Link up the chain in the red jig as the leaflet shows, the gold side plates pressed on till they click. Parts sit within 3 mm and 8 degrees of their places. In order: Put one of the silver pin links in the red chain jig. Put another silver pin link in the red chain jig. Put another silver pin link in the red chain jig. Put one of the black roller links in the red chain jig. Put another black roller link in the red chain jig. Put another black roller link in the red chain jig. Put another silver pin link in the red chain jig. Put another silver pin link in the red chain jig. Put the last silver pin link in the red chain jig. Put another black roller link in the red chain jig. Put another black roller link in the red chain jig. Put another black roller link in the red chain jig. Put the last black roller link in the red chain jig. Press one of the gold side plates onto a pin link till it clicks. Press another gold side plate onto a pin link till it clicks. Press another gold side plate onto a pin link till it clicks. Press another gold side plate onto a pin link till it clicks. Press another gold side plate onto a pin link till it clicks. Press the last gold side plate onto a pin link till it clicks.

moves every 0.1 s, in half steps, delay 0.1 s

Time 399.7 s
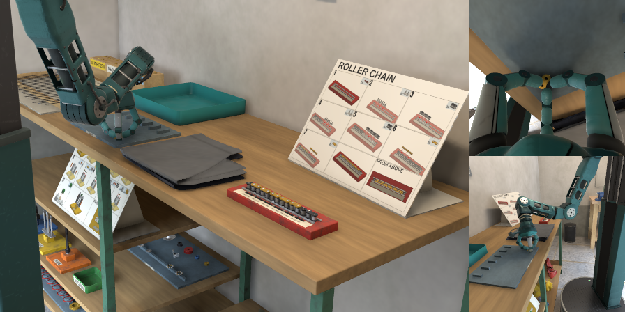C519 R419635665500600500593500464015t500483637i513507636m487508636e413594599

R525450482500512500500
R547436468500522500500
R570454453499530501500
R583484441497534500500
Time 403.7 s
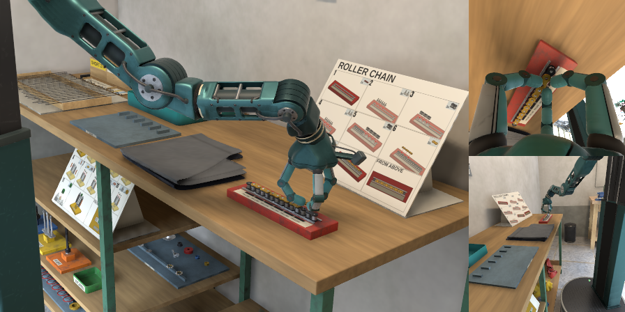C519 R541627535500600499423499436015t500483636i513508636m487508636e465567544

Ri500498499m501498499
Ri500498500m501498499
Ri500498500m501498499
Ri500498500m501498499
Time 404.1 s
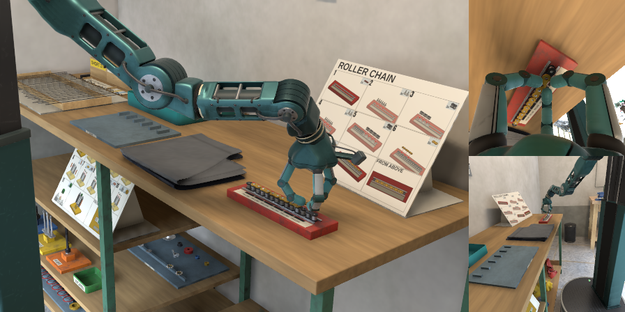C519 R541627535500600499423499436015t500483636i513508636m487508636e465567545

Ri500498499m501498499
R493504502501502499500i500498499m501498499
R486510503501504499500i500498499m501498499
R486512503i500498499m501498499
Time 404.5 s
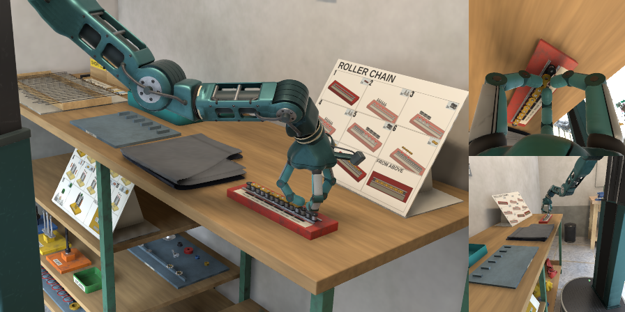C519 R540627536500600500423500437015t500483636i513508636m487508636e464568545

R496508502i500498500m501498499
R500506500i500498500m501498499
Ri500498500m501498499
R500504500i500498499m501498499
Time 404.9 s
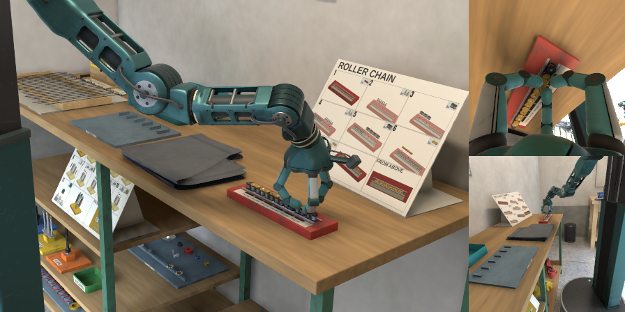C519 R539629536500600500422500437015t500483636i513508636m487508636e463570545

R500504500i500498499m501498499
Ri500498499m501498499
Ri500498499m501498499
Ri500498499m501498499
